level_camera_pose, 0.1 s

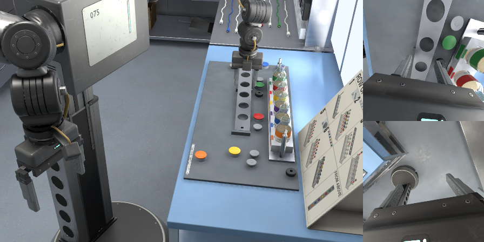R -240 596 628, 0 100 0, -54 0 -84, 110. L 241 854 1462, 1 100 5, 99 0 -14, 58. Base. Camera 915, 0 58 82, 100 0 0
R440649407500600500446500416110 L560714615501600505599500486058 B500500500

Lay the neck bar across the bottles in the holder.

hold
